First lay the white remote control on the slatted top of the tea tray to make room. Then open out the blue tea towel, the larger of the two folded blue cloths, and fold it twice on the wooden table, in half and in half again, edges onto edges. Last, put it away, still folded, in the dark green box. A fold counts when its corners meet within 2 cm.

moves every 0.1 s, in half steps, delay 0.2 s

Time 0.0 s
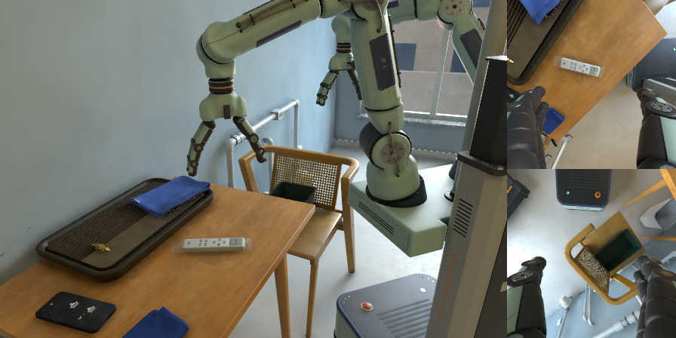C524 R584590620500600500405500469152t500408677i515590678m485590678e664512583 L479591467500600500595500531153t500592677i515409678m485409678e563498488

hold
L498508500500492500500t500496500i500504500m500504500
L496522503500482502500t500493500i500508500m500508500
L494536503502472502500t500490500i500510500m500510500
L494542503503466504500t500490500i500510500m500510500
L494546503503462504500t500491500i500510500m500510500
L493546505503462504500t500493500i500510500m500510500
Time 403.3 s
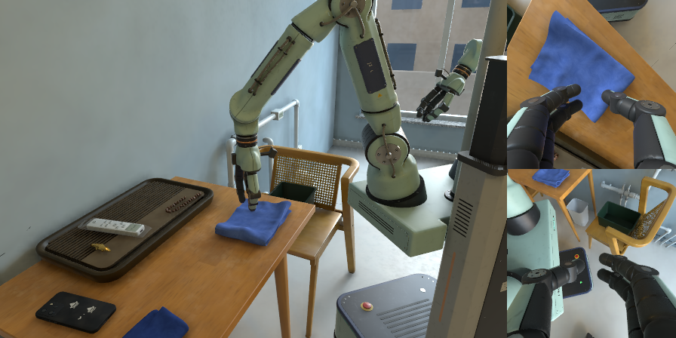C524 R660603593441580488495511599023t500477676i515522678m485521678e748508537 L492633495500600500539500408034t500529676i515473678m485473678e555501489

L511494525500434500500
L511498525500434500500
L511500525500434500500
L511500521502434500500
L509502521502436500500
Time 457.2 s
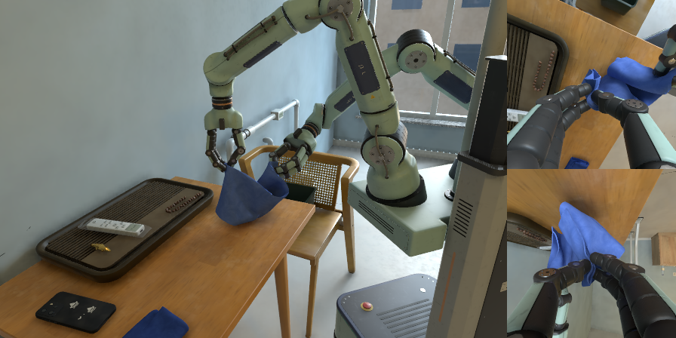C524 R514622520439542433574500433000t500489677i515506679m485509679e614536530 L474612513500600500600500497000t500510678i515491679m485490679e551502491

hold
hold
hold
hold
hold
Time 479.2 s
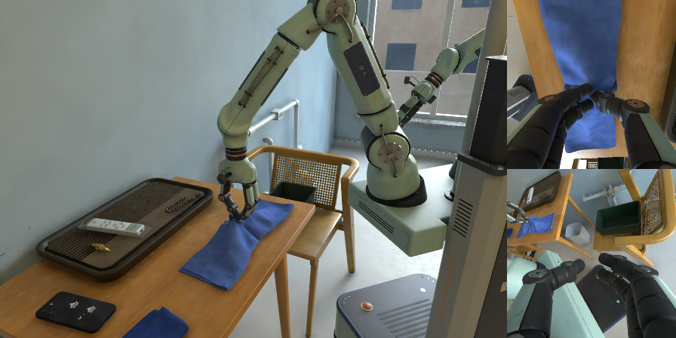C524 R629606587434575489536544582021t500477676i515521678m485521678e739506557 L484639485500600500411500545000t500511677i515493679m485493679e545505489

L479538511
L483538510
L489536506
L494532503
L498520500
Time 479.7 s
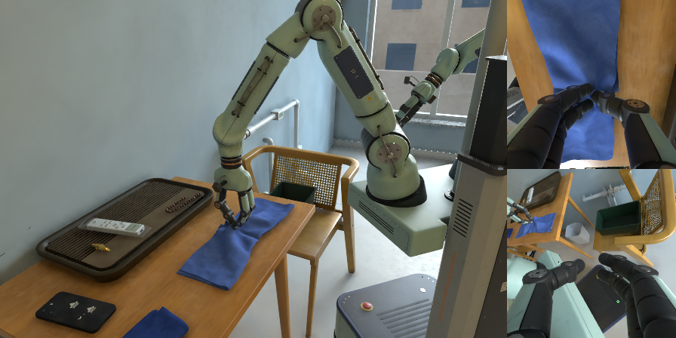C524 R629606587434575489536544582021t500477676i515521678m485521678e739506557 L480648487500600500411500545000t500511677i515493679m485493679e536510491

hold
hold
Lt500491496
Lt500496497i500503498m500502498
Lt500505499i500493499m500493499
Lt500511499i500486499m500486499
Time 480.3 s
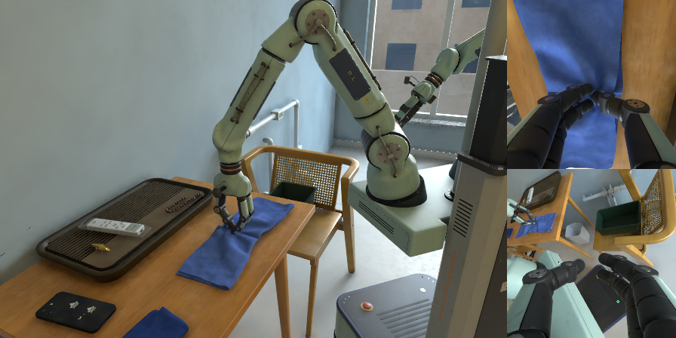C524 R629606587434575489536544582021t500477676i515521678m485521678e739506557 L480650487500600500411500545000t500511677i515493679m485493679e534511491

Lt500512500i500485499m500486500
Lt500508501i500490501
Li500496501m500496501
hold
hold
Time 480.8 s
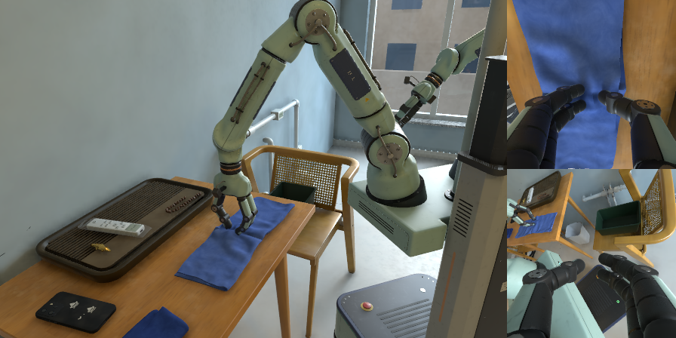C524 R629606587434575489536544582021t500477676i515521678m485521678e739506557 L480650487500600500411500545023t500523677i515478678m485478678e534511491

Lt500499500
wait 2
L500476500
L500454502500502500500
L505442503500506500500
L509446505500512500500
L511454509500522500500
L516462512500532498500
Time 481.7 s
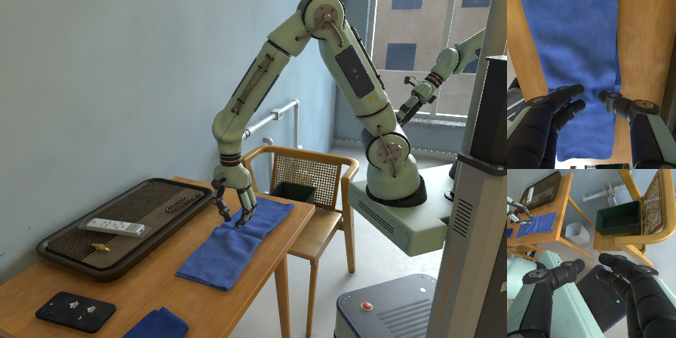C524 R629606587434575489536544582021t500477676i515521678m485521678e739506557 L480643487500600500412500547022t500523677i515478678m485478678e540507490

L518464514500536498500
L518464514500536500500
L518464514500536500500
L518466512500536498500
L516472512500530498500
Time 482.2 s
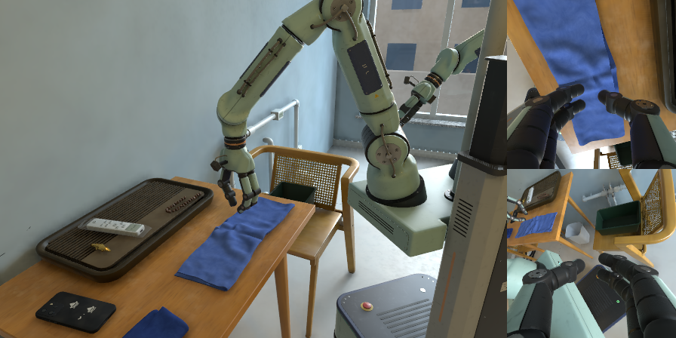C524 R629606587435575489536544582021t500477676i515521678m485521678e739506557 L484632490499600500427500569022t500523677i515478678m485478678e550503489

L513476508500524500500
L509486505502514500500
hold
hold
hold
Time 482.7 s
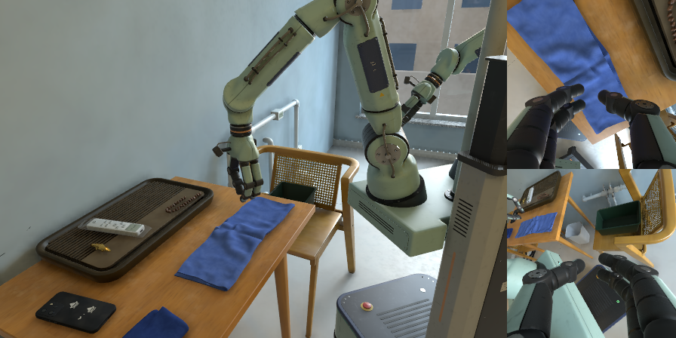C524 R629606587434575489536544582021t500477676i515521678m485521678e739506557 L488625493499600500446500584022t500523677i515478678m485478678e557500488

hold
L508504511500512500500t500503500i500497500m500498500
L513508524500524500500t500506500i500494500m500494500
L519510532498532500500
L521512535498536500500
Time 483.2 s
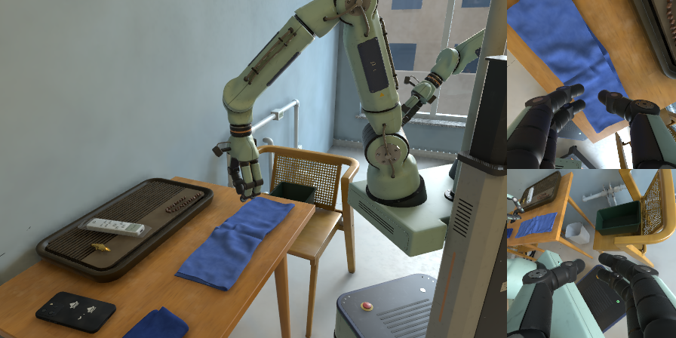C524 R629606587435575489536544582021t500477676i515521678m485521678e739506557 L489626494500600501451499587025t500524677i515477678m485477678e557500488

L523514535500538500500
L523514537502538498500
L521512535500538500500
L523512535500538500500
L523512535500538500500
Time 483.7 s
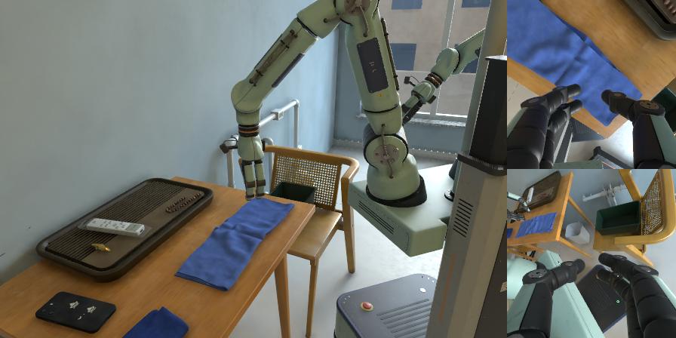C524 R629606587435575489536544582021t500477676i515521678m485521678e739506557 L494629502500600500478500598034t500529677i515473679m485472678e558500488

L523512537500538500500
L521512537500538500500
L521514535500538500500
L521514535502538498500
L523514537502538498500
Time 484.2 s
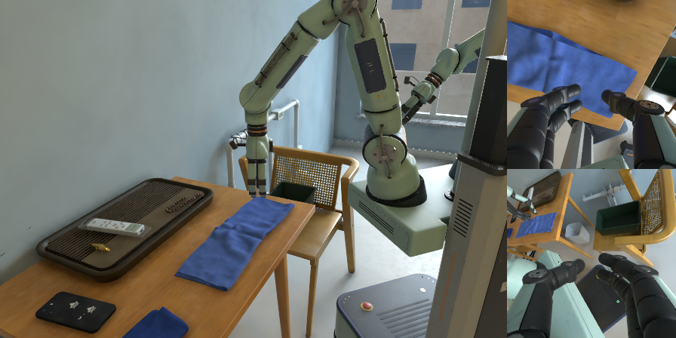C524 R629606587435575489536544582021t500477676i515521678m485521678e739506557 L500632513500600499516501599034t500529677i515473679m485472678e557500489

L523512537500538500500
L521510535500536500500
L518510530500530500500
L513508522500522500500
L508504511500514500500
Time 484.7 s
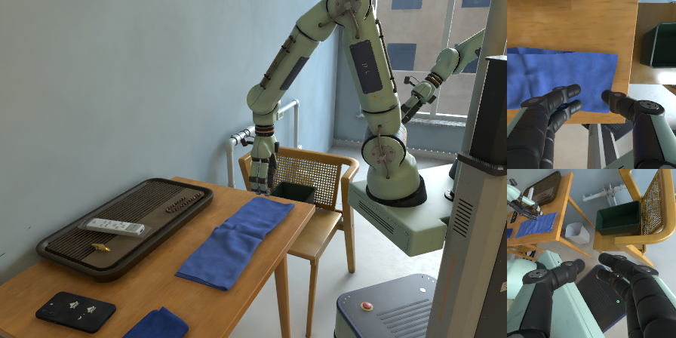C524 R629606587434575489536544582021t500477676i515521678m485521678e739506557 L506636522500600499547500588034t500529677i515473679m485472678e555500490

hold
hold
hold
L502528500502498500500
L504556497
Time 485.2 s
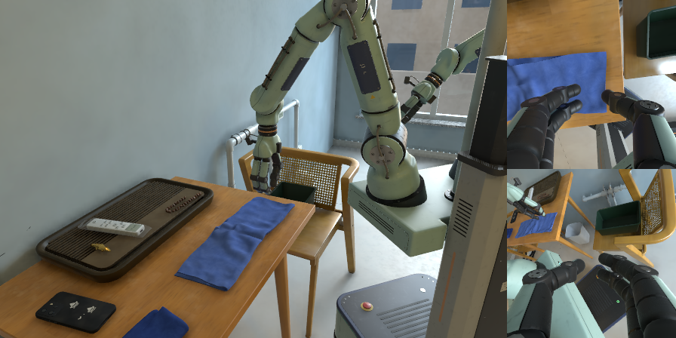C524 R629606587434575489536544582021t500477676i515521678m485521678e739506557 L507637524500600499555501584034t500529677i515473679m485472678e555500491

L504566497
L500554500
L502532500502500502500
hold
hold
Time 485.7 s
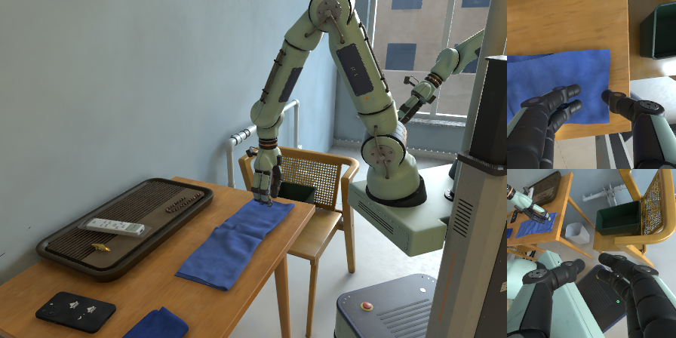C524 R629606587434575489536544582021t500477676i515521678m485521678e739506557 L508649524501600500554500584034t500529677i515473679m485472678e544505495

hold
hold
L498502500
L500506500
L500510500
L500512500
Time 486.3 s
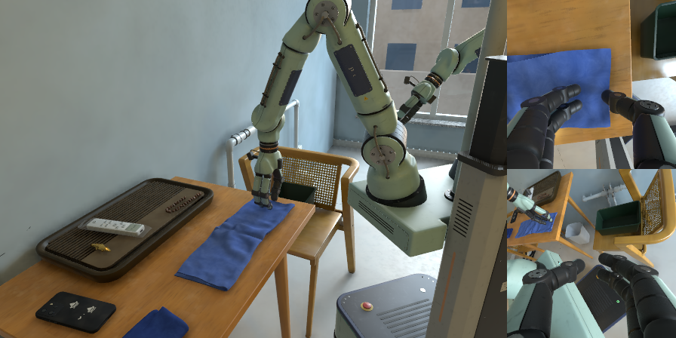C524 R629606587434575489536544582021t500477676i515521678m485521678e739506557 L507650524500600501554499584034t500529677i515473679m485472678e544505495

L500512500
L500512500
L500512500
L500500500
L500498500
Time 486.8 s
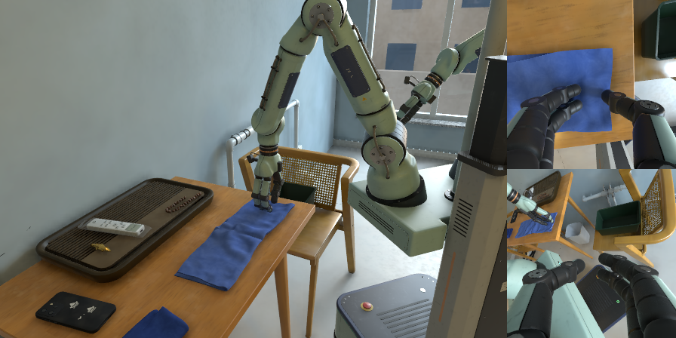C524 R629606587434575489536544582021t500477676i515521678m485521678e739506557 L507652524500600501554500584034t500529677i515473678m485473678e542506496

hold
Li500499500
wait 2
Lt500497500i500502500m500502500
L500502500t500494500i500505500m500505500
hold
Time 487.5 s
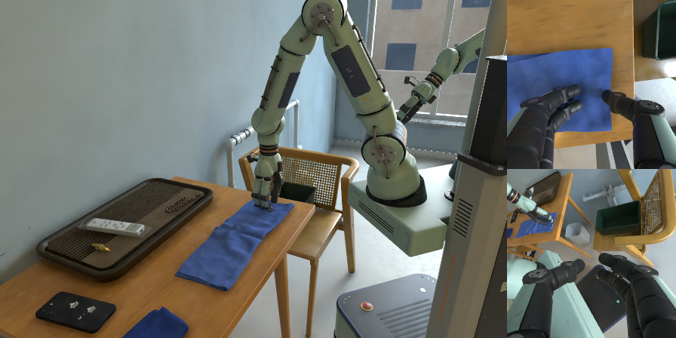C524 R629606587434575489536544582021t500477676i515521678m485521678e739506557 L507652524500600501554500584034t500529677i515473678m485473678e542506496

Lt500494500i500505500m500505500
Lt500494500i500505500m500505500
L500504500t500494500i500505500m500505500
Lt500494500i500505500m500505500
Lt500494500i500505500m500505500
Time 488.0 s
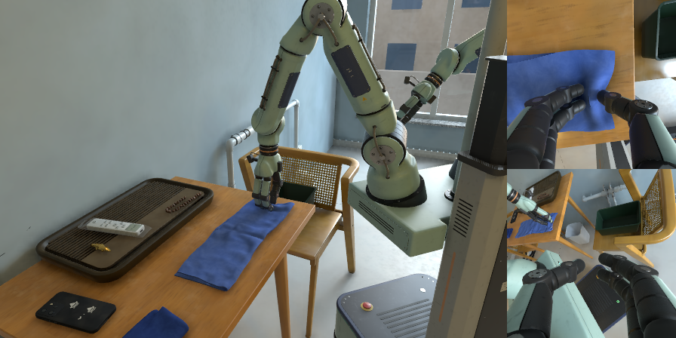C524 R629606587434575489536544582021t500477676i515521678m485521678e739506557 L507652524500600501554500584019t500520677i515479678m485479678e542506496

Lt500494500i500505500m500505500
L502502502t500494500i500505500m500505500
Lt500494500i500505500m500505500
Lt500494500i500505500m500505500
Lt500498499i500506500m500506500
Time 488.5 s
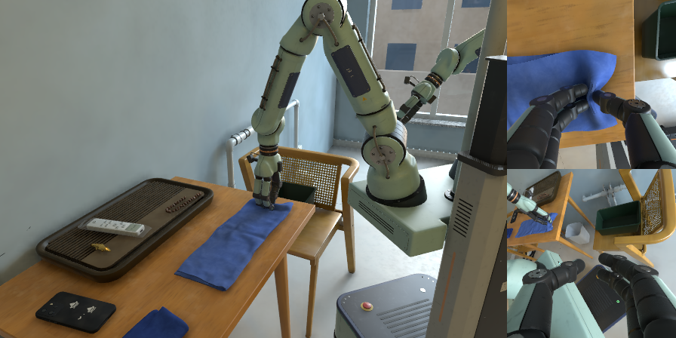C524 R629606587434575489536544582021t500477676i515521678m485521678e739506557 L507652524500600501554500584005t500512678i515485679m485485678e542506496

L500504500i500502499m500507499
L500504500t500494498i500504499m500503499
Lt500489496i500506497m500505497
Lt500486495i500509497m500507497
L500502500t500486494i500510496m500509496
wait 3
L494476489502496498500
L489450477504492497500
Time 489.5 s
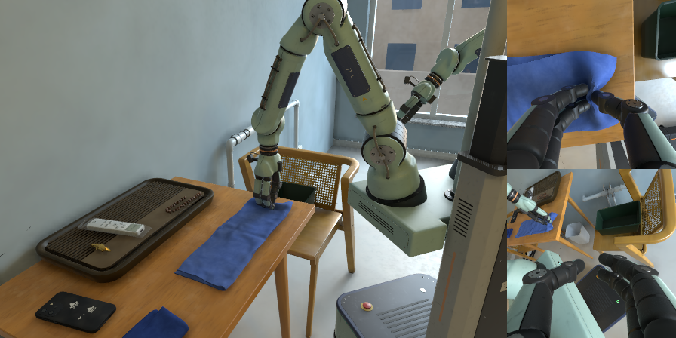C524 R629606587434575489536544582021t500477676i515521678m485521678e739506557 L507652524500600501554499584001t500510678i515486678m485487678e542506496

L483428466507490495500
L480420460507490495500
L473420451509490493500
L470426442513492492500
L462438429517496490500
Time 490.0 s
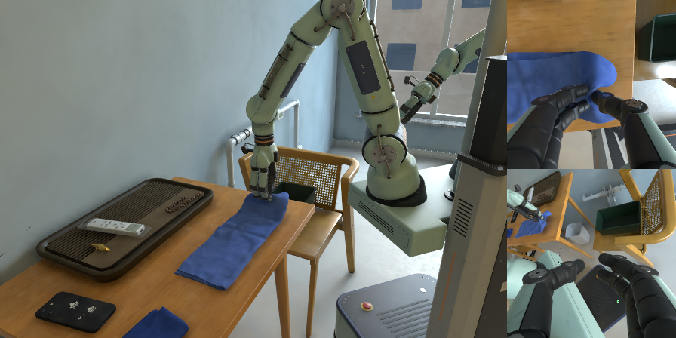C524 R629606587434575489536544582021t500477676i515521678m485521678e739506557 L504639517502600505549495587001t500510678i515486678m485487678e554501490

L456448417519498489500
L451454410520500487500m500508497
L450458402521500489500
L448472398521500489500
L445490395522500487500
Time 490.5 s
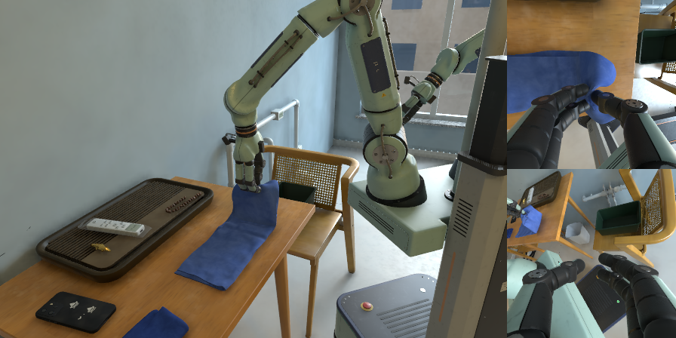C524 R629606587434575489536544582021t500477676i515521678m485521678e739506557 L494623499510598520544478587001t500510678i515487678m485487678e557500486

L446512399520500487500
L450528404519500489500
L455536411519500491500
L458542413519500491500
L458546417517500492500
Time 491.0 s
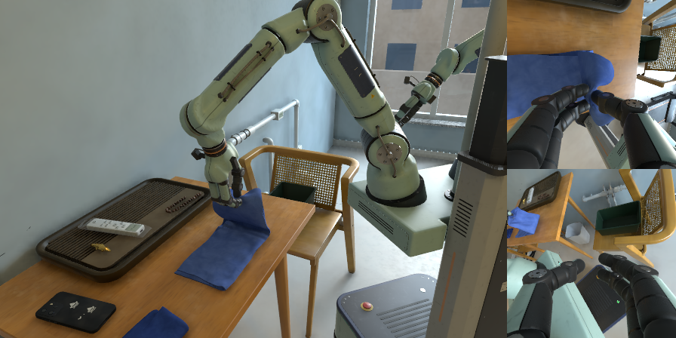C524 R629606587434575489536544582021t500477676i515521678m485521678e739506557 L481621474519591538541458581000t500510678i515487678m485488678e533512487

L464550426515500492500
L469550438511500494500
L477550453506500497500
L483550466
L488550473
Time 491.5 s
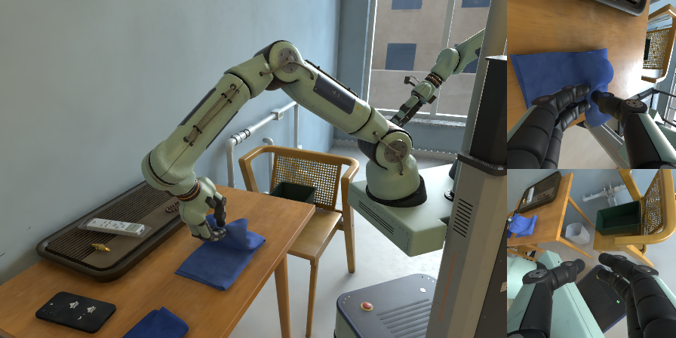C524 R629606587434575489536544582021t500477676i515521678m485521678e739506557 L470633453526582551537443573000t500510678i515488678m485488678e509540474

L489550475
L489546477
L492538483
L495522491
hold
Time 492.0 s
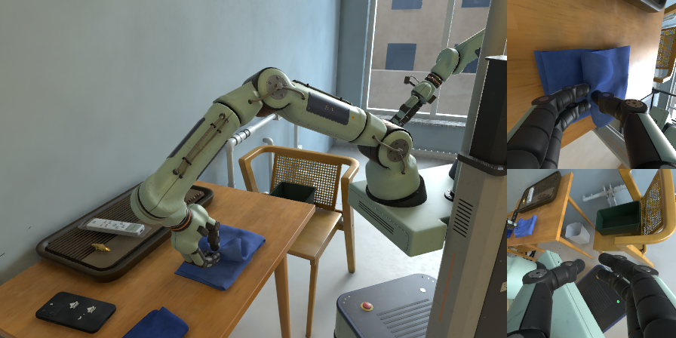C524 R629606587434575489536544582021t500477676i515521678m485521678e739506557 L467645446526582551537443573000t500510678i515488678m485488678e504551469

hold
hold
hold
L494498497506500497500
L487496494511500494500
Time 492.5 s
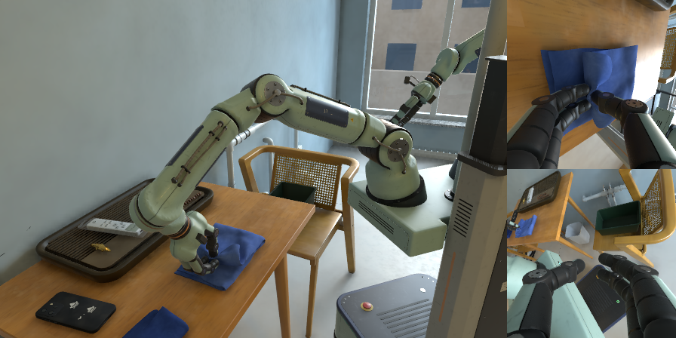C524 R629606587434575489536544582021t500477676i515521678m485521678e739506557 L467647446526582551537443573000t500510678i515488678m485488678e504552468

L486498490511498494500
L489498491510498497500
hold
L498500498504500499500
hold
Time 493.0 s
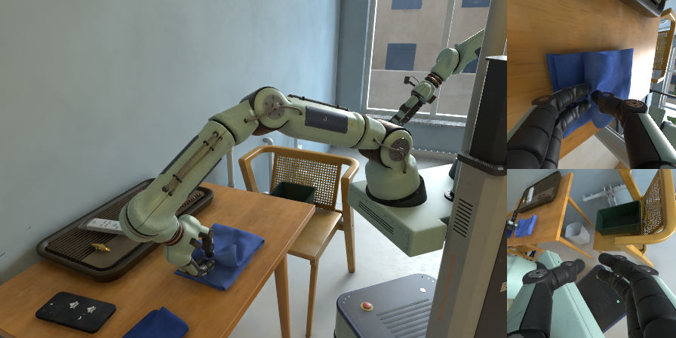C524 R629606587434575489536544582021t500477676i515521678m485521678e739506557 L464646444528578556535437569000t500510678i515488678m485488678e503559463

hold
L500498500
hold
hold
hold
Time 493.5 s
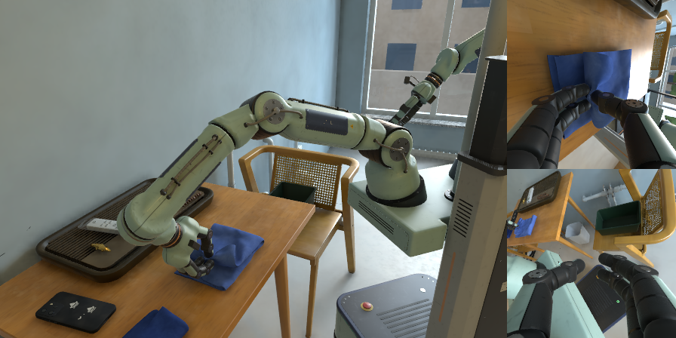C524 R629606587434575489536544582021t500477676i515521678m485521678e739506557 L464646444529577557535436568000t500510678i515488678m485488678e503560462

hold
Lt500488495i500507498m500506498
Lt500499497i500499499m500499499
Lt500512498i500489500m500489500
Lt500518499i500485501m500484501
Lt500518500i500486501m500485501
Lt500510500i500492500m500492500
Li500497500
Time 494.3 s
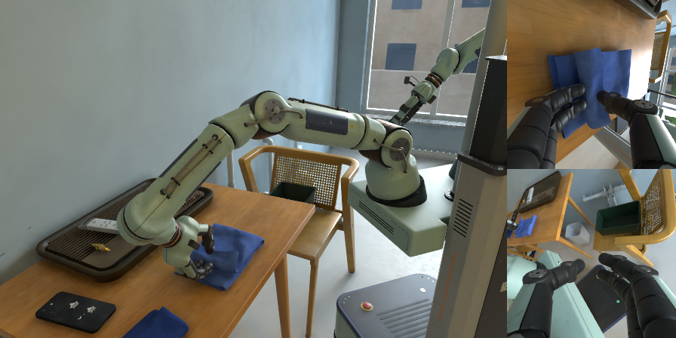C524 R629606587434575489536544582021t500477676i515521678m485521678e739506557 L464646444529577557535436568025t500524676i515477678m485477678e503560462

hold
hold
hold
hold
hold
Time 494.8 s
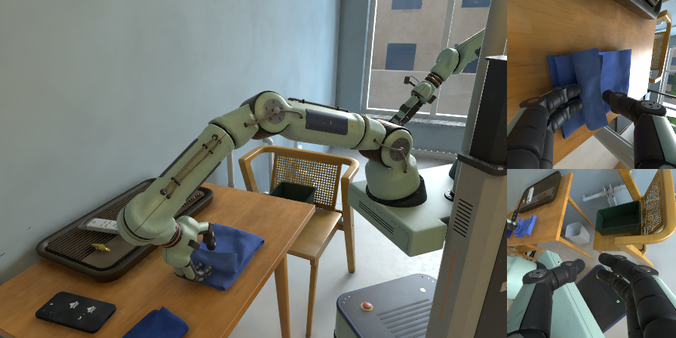C524 R629606587434575489536544582021t500477676i515521678m485521678e739506557 L464646444529577557535436568036t500530676i515472678m485472678e503560462

hold
L494476489t500502500i500498500m500498500
L489454479t500503500i500497500m500497500
L494442489492500503500
L506448511485500506500
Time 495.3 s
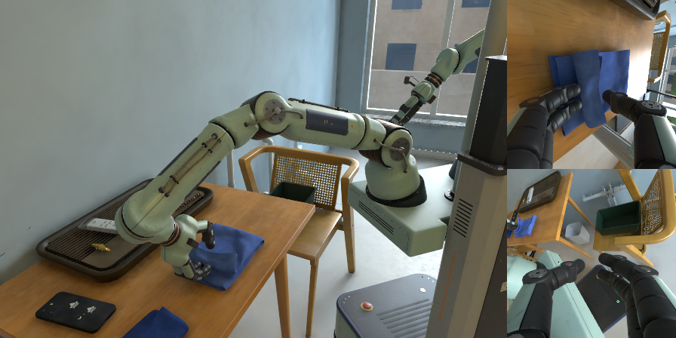C524 R629606587435575489536544582021t500477676i515521678m485521678e739506557 L462642442529577557535436568039t500531676i515470678m485470678e504560460

L517462534479502509500
L524478543477502511500
L527488551477500511500
L530488556473500512500
L533486560472500514500
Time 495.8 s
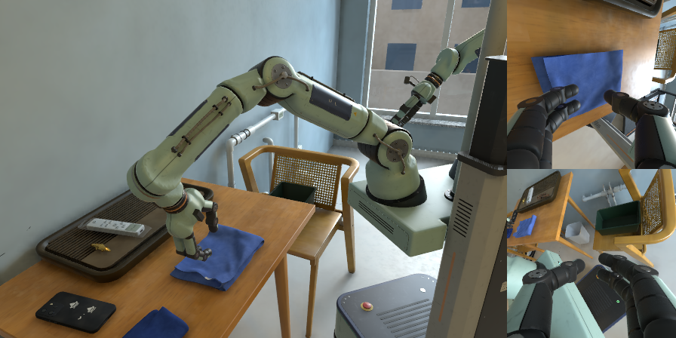C524 R629606587435575489536544582021t500477676i515521678m485521678e739506557 L466634449522587543540451578042t500533676i515469678m485469678e510538476

L533486562470502514500
L535486562469502512500
L535488564469502512500
L533488562472500514500
L530490558474500514500
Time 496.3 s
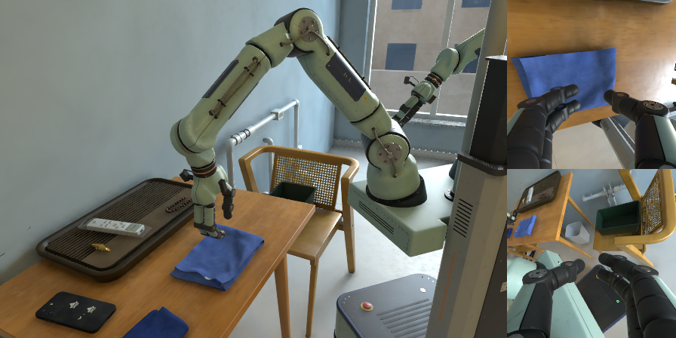C524 R629606587435575489536544582021t500477676i515521678m485521678e739506557 L474631463512597522544475586042t500533676i515469678m485469678e525518489

L527490551475500511500
L522492545479500509500
L512494529487500506500
L506498511
hold
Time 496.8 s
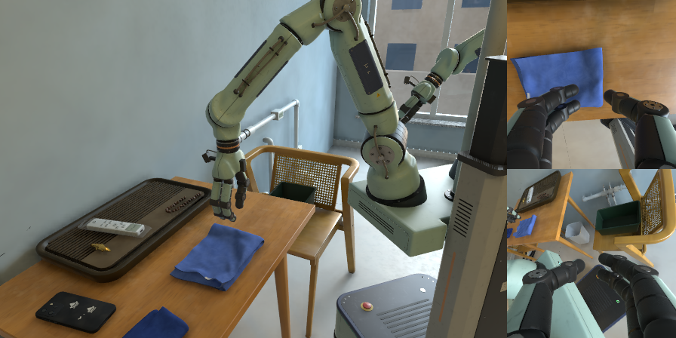C524 R629606587435575489536544582021t500477676i515521678m485521678e739506557 L481629476500600500546500589042t500533676i515469678m485469678e549503488

hold
hold
L497500494500512500500t500498500i500503500m500503500
L492500487500526500500t500496500i500505500m500504500
L489500479502540500500i500505500m500504500
L487502476502550500500t500496500i500505500m500504500
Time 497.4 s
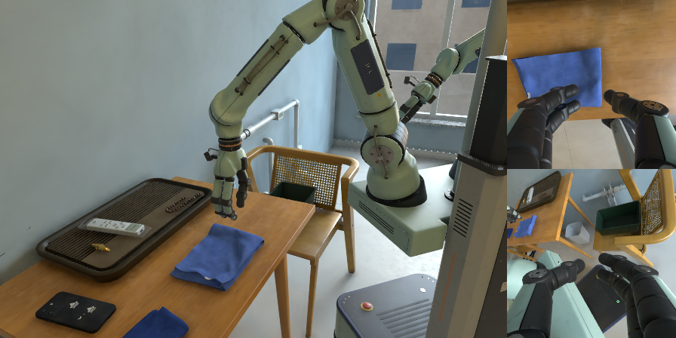C524 R629606587434575489536544582021t500477676i515521678m485521678e739506557 L481629476500600500548500588041t500533676i515469678m485469678e549503488

L486502472500556500500t500496500i500504500m500504500
L484502470500560500500t500496500m500504500
L484502470500560500500t500499500m500501500
L484502470500560500500t500496499i500505499m500503499
L486502470500560500500t500501500i500501500m500499500
